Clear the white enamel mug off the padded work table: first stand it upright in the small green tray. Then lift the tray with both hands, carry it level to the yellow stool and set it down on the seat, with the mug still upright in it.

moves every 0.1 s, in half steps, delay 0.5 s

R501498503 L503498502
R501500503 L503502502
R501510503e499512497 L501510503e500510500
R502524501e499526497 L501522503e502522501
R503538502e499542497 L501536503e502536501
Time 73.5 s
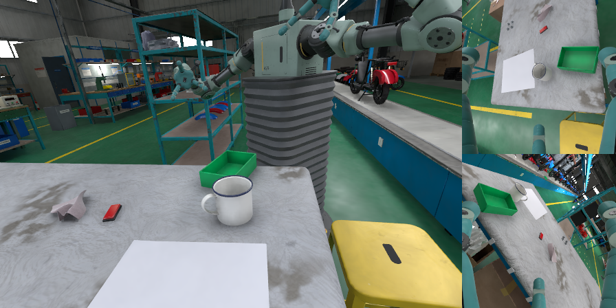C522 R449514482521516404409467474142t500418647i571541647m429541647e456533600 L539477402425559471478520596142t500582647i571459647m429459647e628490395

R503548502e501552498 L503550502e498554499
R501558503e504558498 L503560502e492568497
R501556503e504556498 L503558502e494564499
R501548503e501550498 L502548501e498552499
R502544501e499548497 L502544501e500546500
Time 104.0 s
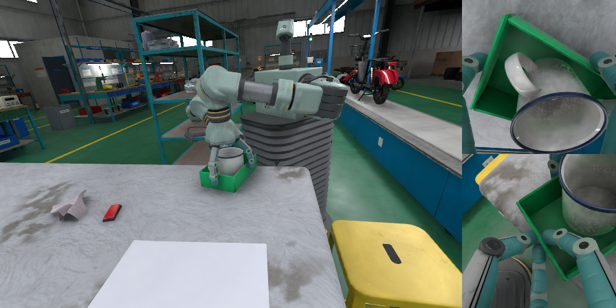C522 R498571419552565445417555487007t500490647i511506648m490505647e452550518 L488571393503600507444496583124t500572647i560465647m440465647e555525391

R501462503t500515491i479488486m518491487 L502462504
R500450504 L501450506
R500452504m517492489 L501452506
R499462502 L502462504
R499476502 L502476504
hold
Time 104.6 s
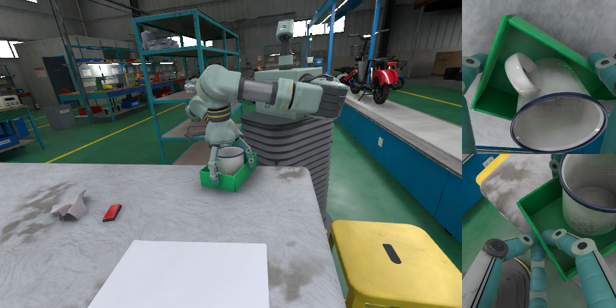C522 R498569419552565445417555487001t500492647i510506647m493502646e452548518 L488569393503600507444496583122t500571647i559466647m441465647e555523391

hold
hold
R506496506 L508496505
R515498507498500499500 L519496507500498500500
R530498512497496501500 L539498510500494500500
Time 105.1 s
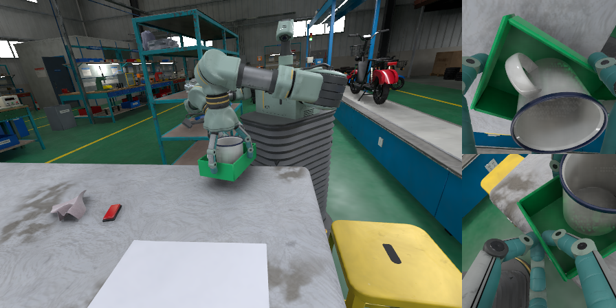C522 R498562419552565445417555487001t500493647i509506647m494502646e451543517 L488562393503600507444496583122t500571647i559466647m441465647e554519392

R545498514496494502500 L558498513500490500500
R564498519493492503500 L579498517500486500500
R579498524493492503500e510518492 L599498519500482500500
R589498527492490505500 L613498523501480498500
R595498529491488504500 L620498523501478498500
R598498528491488504500 L623498525501478498500
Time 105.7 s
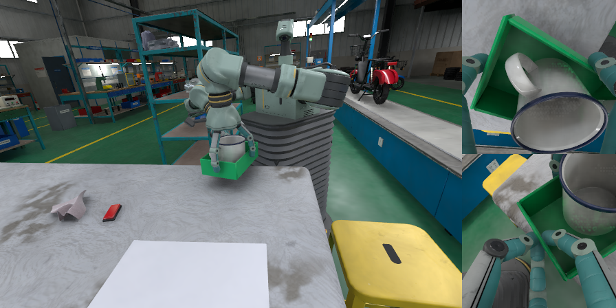C522 R501562420553565446418555485001t500492647i510506647m494501646e451543517 L492561394503600507442496581122t500571647i559466647m441465647e560520390

R601500528491488504500 L625500526501478498500
R599498527491488504500 L625498526501478498500i479513502m518514502
R599498527491488504500 L625498526501478498500e615518508
R597498526490488505500 L625498526501478498500e615518516
R600498525490488505500 L625498526501478498500
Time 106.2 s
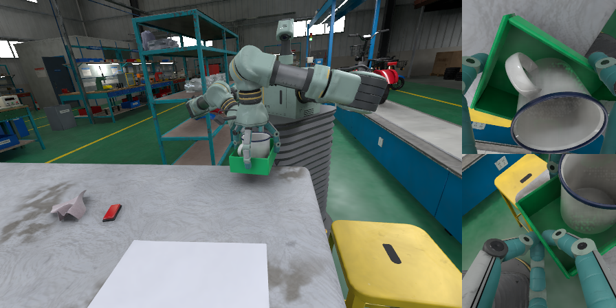C522 R520562425556564447418551475001t500492647i510506648m494501646e454545514 L514562398502600507431496572122t500571647i559466647m441465647e582523385

R599498522490488505500e540512459 L625498526501478498500
R599498522490488505500e546514456 L623498525501478498500
R596502520488488504500e551516456 L621500526501478498500
R593506518488488504500e549514460 L616506526503478499500
R581518510489490503500i478486485e550526465 L604518518503478499500i478511501m516514501
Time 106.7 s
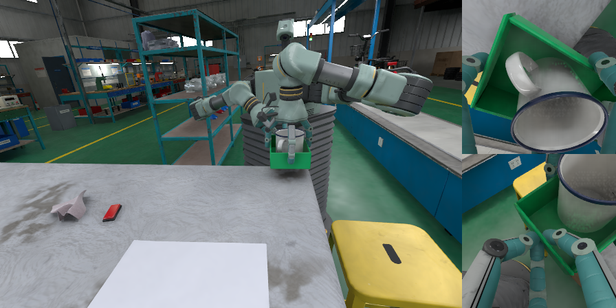C522 R542563431559562449419547464002t500492647i511507648m494501646e460546507 L541562402500600507419496559122t500572647i560467647m442466648e608527387

R568534505491490504500 L590532511501480498500
R549554493491492504500 L569552503501482498500
R531572484491492504500 L549570493501484498500
R513590475491492504500 L531590484501484498500
R503602469491494504500 L519602477501484498500
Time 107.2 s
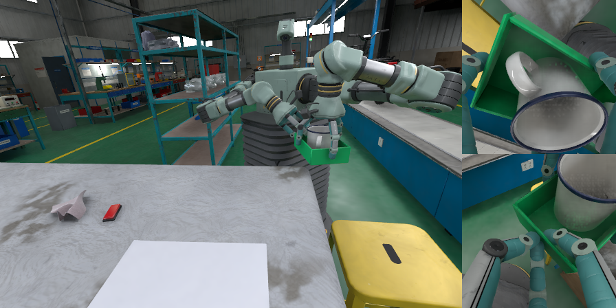C522 R562563435562561451422542453003t500492646i511507649m494501646e468548499 L565563406499600507411496546122t500571647i560467647m442465648e630527396

R496610465492494502500 L511610474500486500500t501484502m515515501
R496612465492496502500 L510612473500488500500e505510503
R496612465493498503500 L509610475500490500500e498512496
R498610466493498503500 L509608475e490512489
R500604467e527542510 L506604475500496500500e483510485
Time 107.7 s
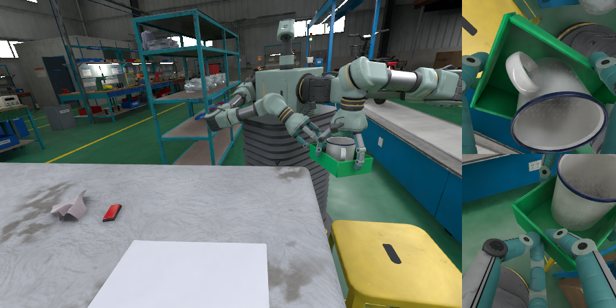C522 R572578433565559453426536443003t500493646i512508649m493501646e477562497 L580577405498600507405496532122t500571647i560467647m442465648e649528410

R502596471e541552514 L505598477e479510480
R503584473 L506584480t501484502m515516501
R502570478 L505572484
R502552482 L504554490
R500538488 L503538495
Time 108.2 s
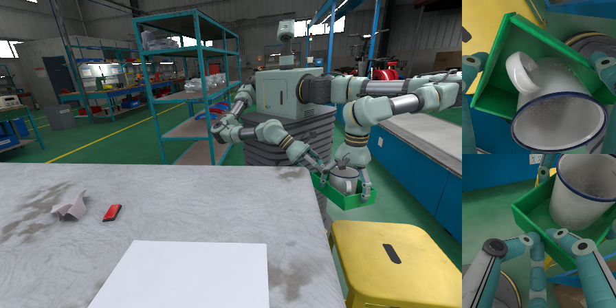C522 R572603426567558454429533439003t500493646i512509650m494501646e483576501 L581602398498600507403496524122t500571647i560467647m442465648e649530409

R501522491 L501522498
R500512493 L502512501
Lt501485502i478510501m514517501
hold
hold
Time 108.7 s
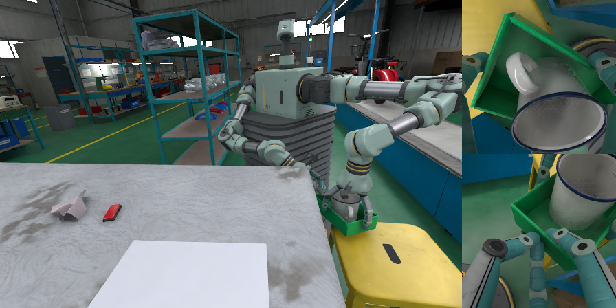C522 R573619421567559454429533438003t500493646i512509650m494501646e489584503 L582618394498600507403496524122t500571647i560467647m442466648e645531406

R499498497t500511494i479487486m514495491 L502504504
R498498499t500500498i491493492m502501497 Lt501484502
R499498502t500486500i505501496m489509500 L501504506
R499494502t500482501i510504497m484512501 L501504506
R500486504t500481502i510506498m484512503 L500504504t501484502i481511501m517515501
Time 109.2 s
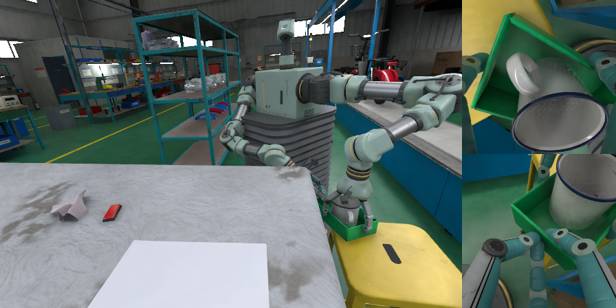C522 R573622420567558454429533438003t500493646i512509650m494501645e490584503 L582621393498600506403496524122t500572647i559467647m441466648e645531405

R500476504t500489501i509505500m487510502 Lt501484502i483512501
R499458506t500497500i504502500m495503501 L500504500
R495440508t500501500i501500500m499500500 L502504497t501484502i484513502m519514502
R485426517t500502500i499500500m502499500 L507504488500500500500
R472420525 L513504475
R460418534 L524504454t501483502i485512501m520512501
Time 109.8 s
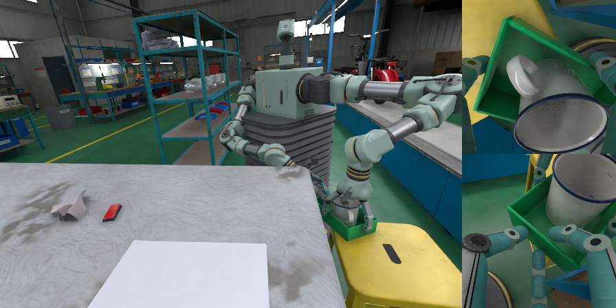C522 R572620420566558453428532439036t500473647i522513646m478513647e489584503 L582621393498600508403496524122t500572647i557466647m439468647e644531405

R455422538 L531502435
R459438531 L540502421
R472456522 L544502414
R486474515 L545502413
R495488508 L545502413e486506492
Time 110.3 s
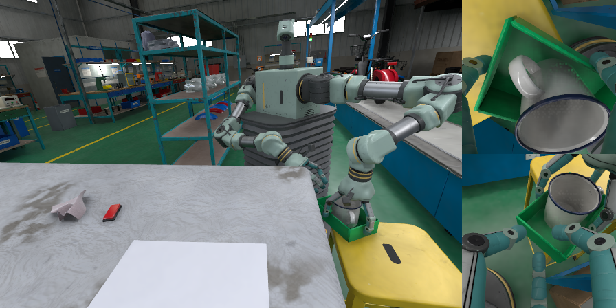C522 R568605424566558452428532439036t500474647i523513646m478513647e481577503 L584621390498600508403496523122t500572647i556467647m438468647e645531406

L540502417e483508489
L537502426e481510488
L529502443i486512501m521512502
L520502461t500488502i489509501m516509502
L511500479t500496501i496503501m505503501
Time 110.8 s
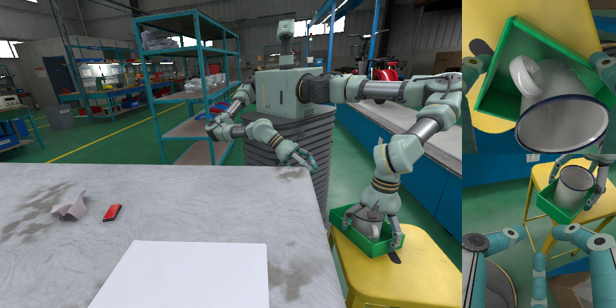C522 R562596429566558452428532439036t500474647i523513646m478513647e473572505 L593621373498600508403496523121t500572647i557468647m439468647e645531405

L506498490t500501500i500499500m499500500
Lt500502500i502498500m498499500
Lt500503500i503498500m497499500
Lt500504500i504497500m496498500
Lt500509500i512493500m492494500
